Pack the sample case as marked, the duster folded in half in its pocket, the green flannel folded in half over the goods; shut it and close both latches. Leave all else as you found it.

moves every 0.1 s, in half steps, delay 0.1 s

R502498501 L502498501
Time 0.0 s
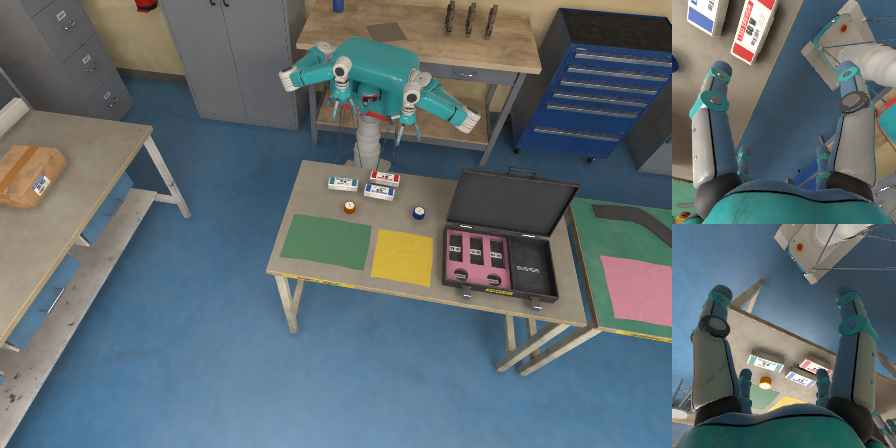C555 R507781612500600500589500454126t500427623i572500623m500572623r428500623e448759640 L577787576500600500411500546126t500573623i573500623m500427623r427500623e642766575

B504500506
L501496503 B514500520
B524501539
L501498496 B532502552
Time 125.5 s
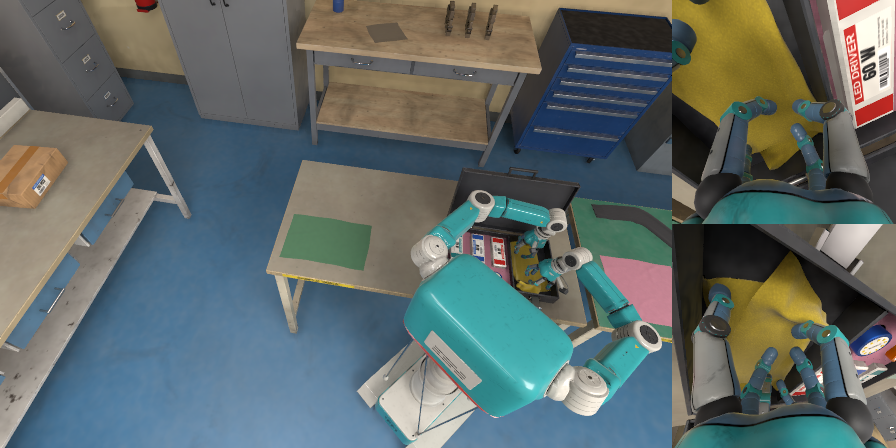C555 R694832417474595516417469547079t500426623i520500623m500519623r480500623e731786340 L693834449479598496404478482080t500522623i520500623m500428624r479500624e633776463

R491498484 L499500512
R491498482 L499498512
R491498482 L501498513
R491500484 L499498512
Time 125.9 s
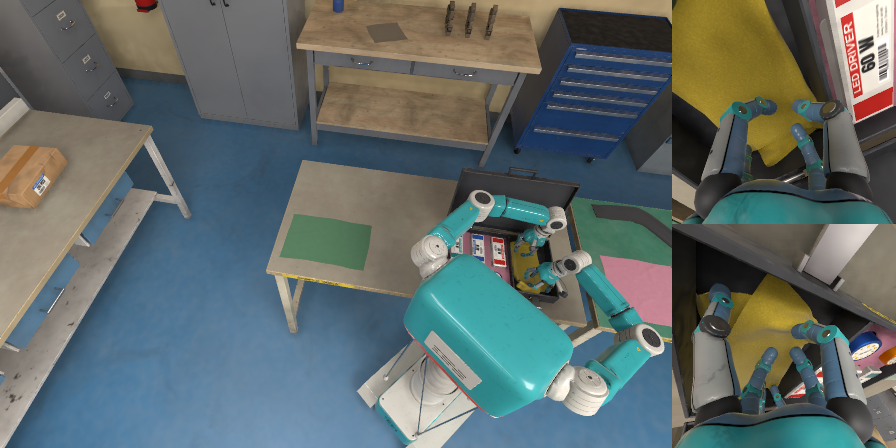C555 R693832414474595516418469548079t500426623i520500623m500519623r480500623e732787338 L694834451479598496404478482081t500522623i520500623m500428624r479500624e633776463

R491500489 L500498507
R495498494 L499498504
Rt500498499
R498498499499500502500
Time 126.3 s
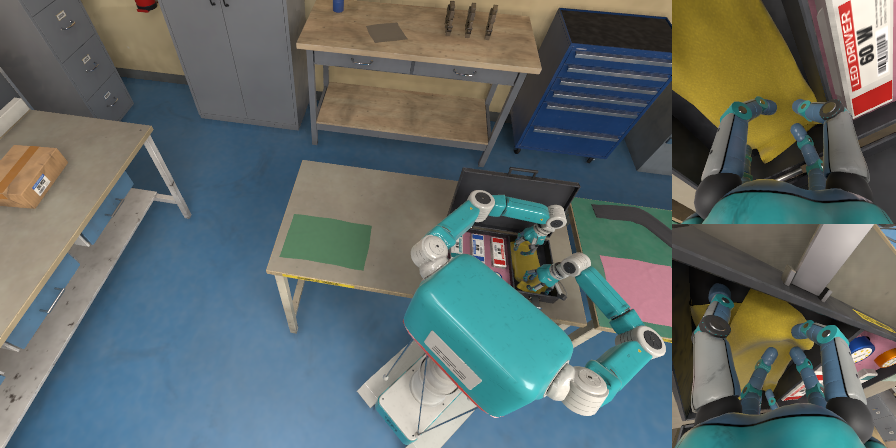C555 R692832412474595516418469547080t500426623i520500623m500519623r480500623e733787337 L694834452478598496404478482081t500522623i520500623m500428624r479500624e633776463

Rt500499500
hold
R500494500t500498499
R502484501t500495497
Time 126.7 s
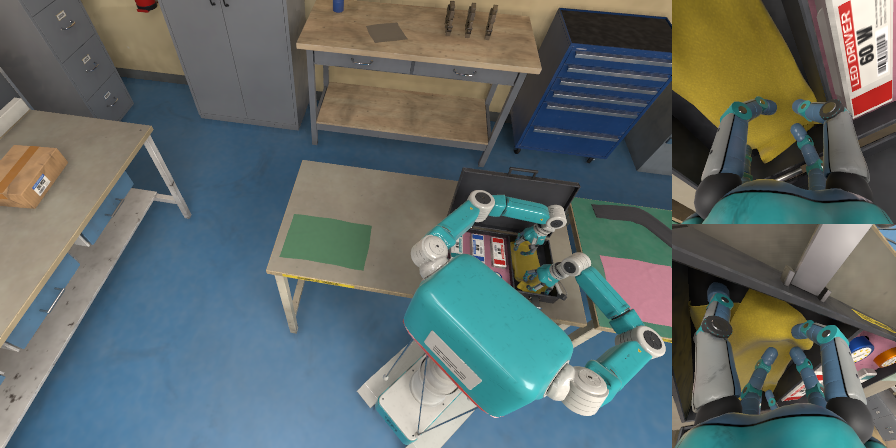C555 R692832412473595515418469548081t500424623i520500623m500519623r480500623e732787337 L694834452478598496404478482081t500522623i520500623m500428624r479500624e633776463

R504478508501500498500t500496498
R508480517t500501500
R508488527t500504502
R508498530t500505502
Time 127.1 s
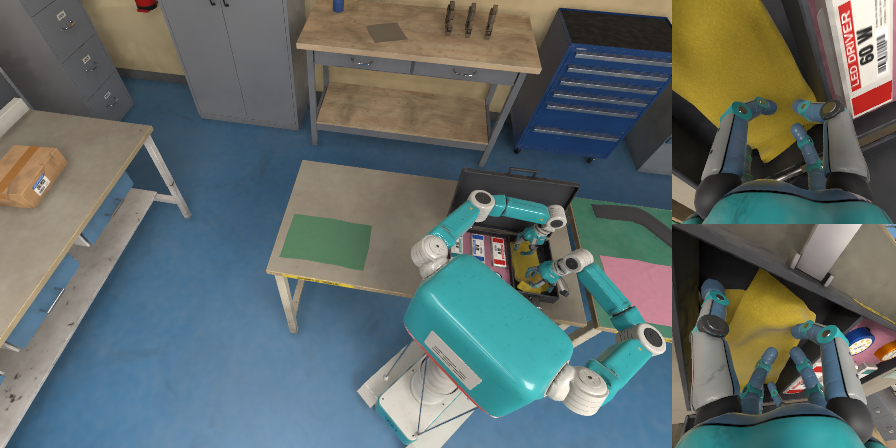C555 R693829416474595516418469547082t500423622i520500623m500519623r480500623e731785340 L694834452478598496404478482081t500522623i520500623m500428624r479500624e633776463

R506506526
R503512514
R498516503
R497514501
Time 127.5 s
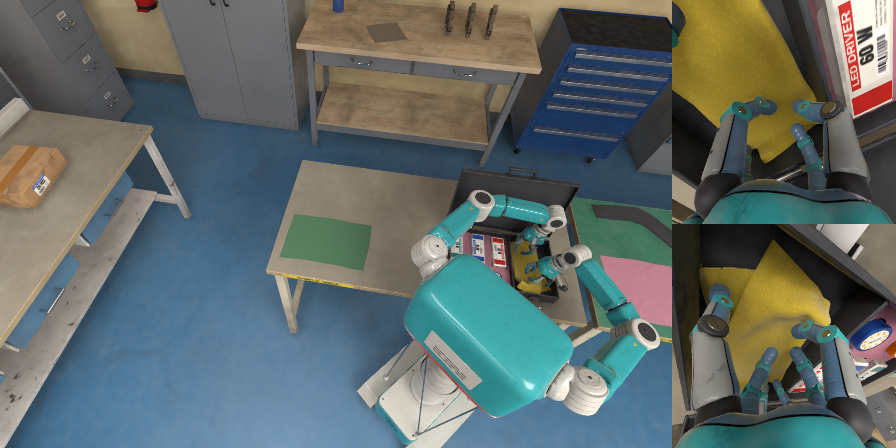C555 R694832420474595515418469548079t500426623i520500623m500519623r480500623e730786343 L694834452478598496404478482081t500522623i520500623m500428624r479500624e633776463

R499510502
hold
R500504500500500500500
R498502496
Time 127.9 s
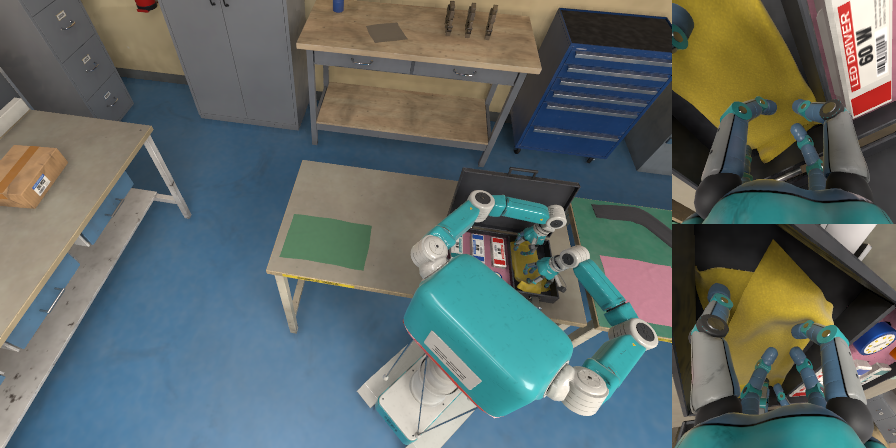C555 R694833420474595515417470548080t500425622i520500623m500519623r480500623e729786343 L694834452478598496404478481081t500522623i520500623m500427623r479500624e633776463

R496500492
R493500488
R493500485
R492500483
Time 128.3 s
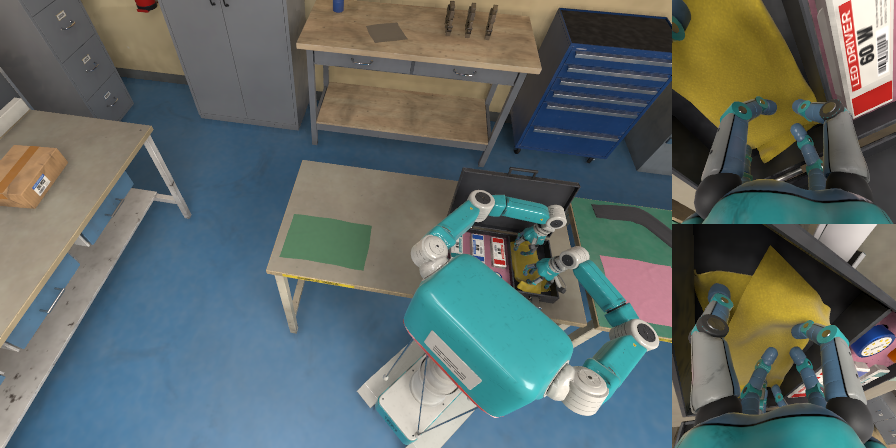C555 R693833418475596515417470547080t500426623i520500623m500519623r480500623e730786342 L694834452478598496404478481081t500522623i520500623m500428624r479500624e633776463

R491502482
R489502480
R488502482
R491502484
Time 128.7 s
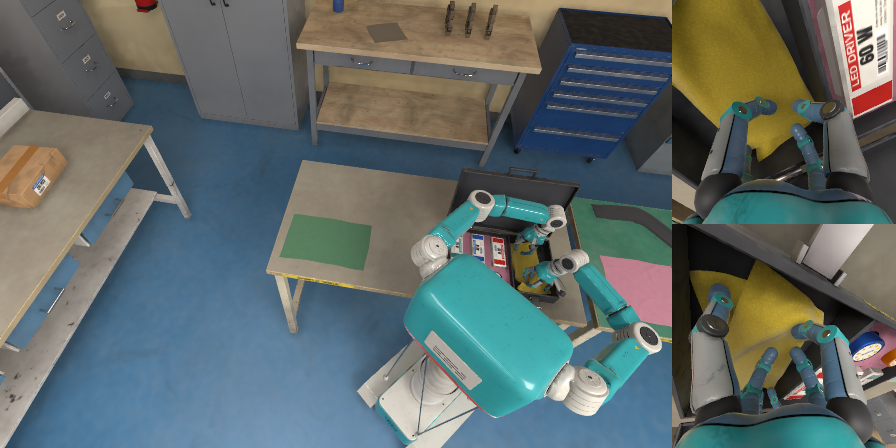C555 R692833415475596516417470547080t500425622i520500623m500519623r480500623e731787340 L694834452478598496404478482081t500522623i520500623m500428624r479500624e633776463

R493502488
hold
hold
R495506489499502504500
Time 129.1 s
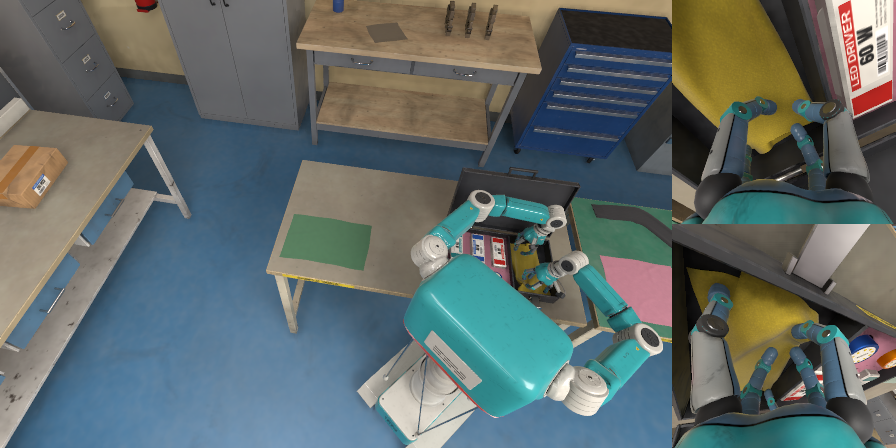C555 R691833414475596515417470547080t500425622i520500623m500519623r480500623e731787339 L694834452478598496404478482081t500522623i520500623m500428624r479500624e633776463

R490508486498504506500
R487510487t500498500e504504491
R485510487t500497499
R485510487
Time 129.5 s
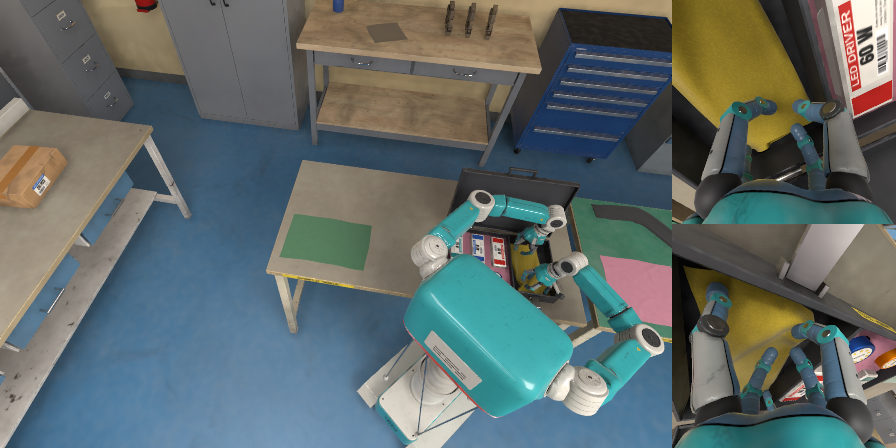C555 R689833413475596515417470547083t500422622i520500623m500519623r480500623e732786338 L694834452478598496404478482081t500522623i520500623m500427624r479500624e633776463

R489510488t500498499
Rt500497499 L498494499
R494508491t500499500 L498488499
R495500494 L498478499
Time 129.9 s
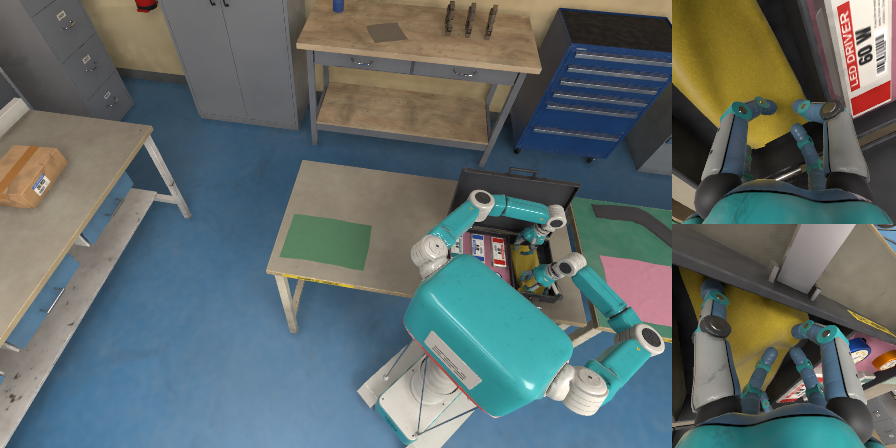C555 R689833412475596515417471547085t500420621i520500623m500519623r480500623e732786338 L694833453478598496404478481081t500522623i520500623m500427623r479500624e633776464

R498490496t500503501 L499468497
R499474497t500506502 L499458494
R498458499t500506502 L496450492
R498444499t500503501 L494446491
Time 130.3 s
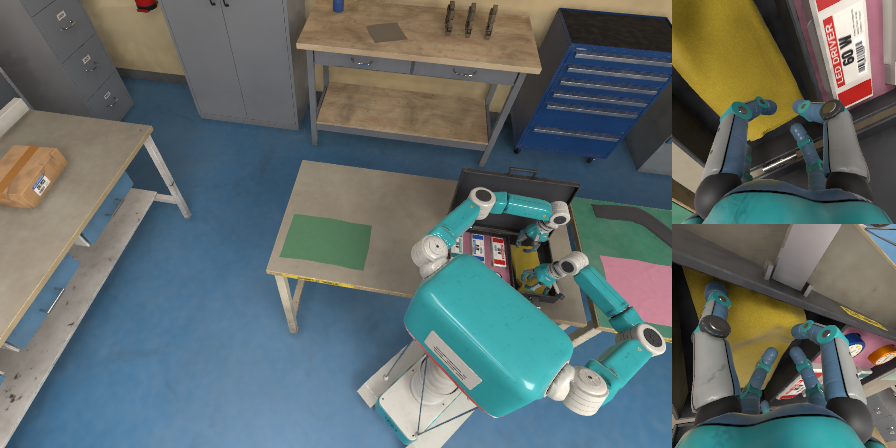C555 R688828412473595515418469548080t500425622i520500623m500519623r480500623e732784338 L693825452478597496404478481081t500522623i520500623m500427623r479500624e633771464

R500436500 L492448490
R500434500 L493452488
R501440498 L496456488e498466499
R499454497 L497468491e498470499
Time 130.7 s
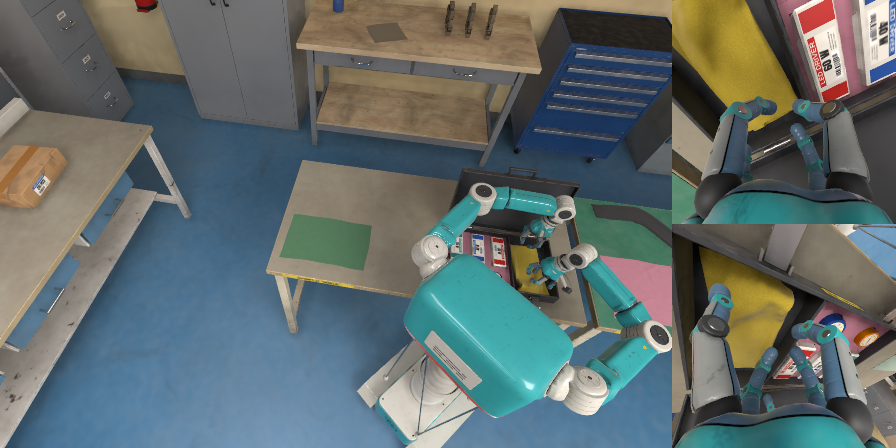C555 R689815412473595515418469549080t500426623i520500623m500519623r480500623e733777339 L692815450478597496404478481081t500522623i520500623m500427623r479500624e633765464

R498470496 L498480496
L498490499
hold
R498498499
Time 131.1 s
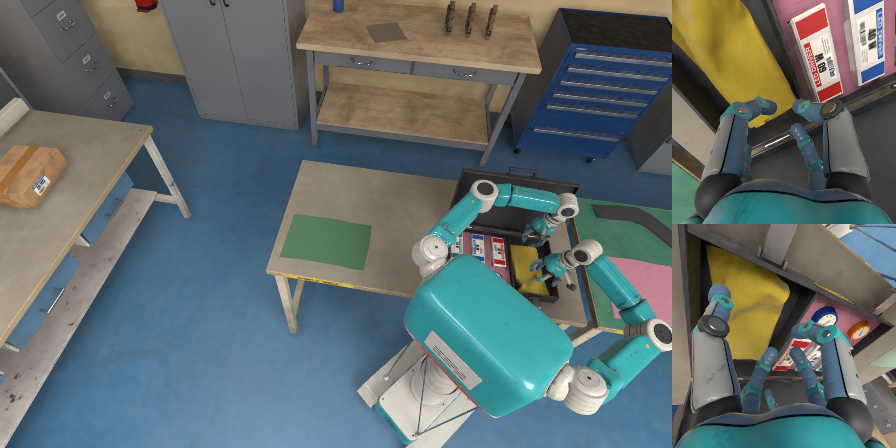C555 R689811412473595515418469549080t500426623i520500623m500519623r480500623e733776340 L692812449478597496404478481081t500522623i520500623m500427623r479500624e633763464

hold
hold
hold
R498496499 L499500497
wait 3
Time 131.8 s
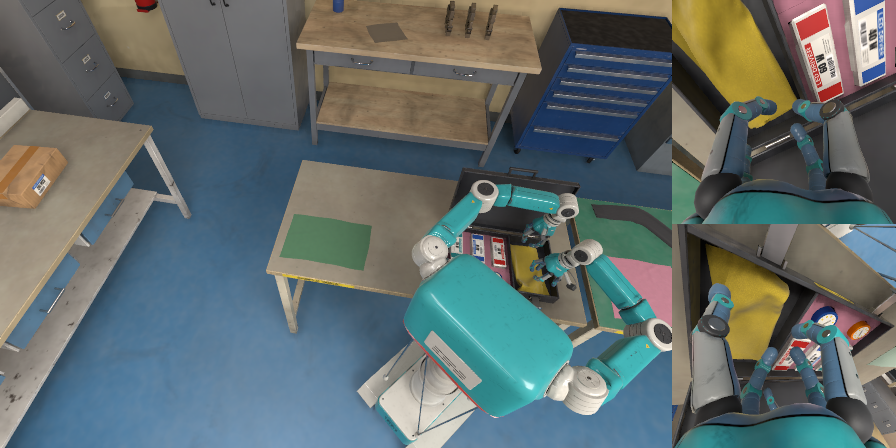C555 R689811412472595515418469549080t500426623i520500623m500519623r480500623e733776340 L692813449478597496404478481081t500522623i520500623m500427623r479500624e633763464

R498496499501492498500 L508480503501496498500
R497494501502482497500 L515458506501492498500
R497492501502474494500e497498505 L504434508502484497500e497458498
R497492498501468491500e494488513 L482422509505474493500e474440516
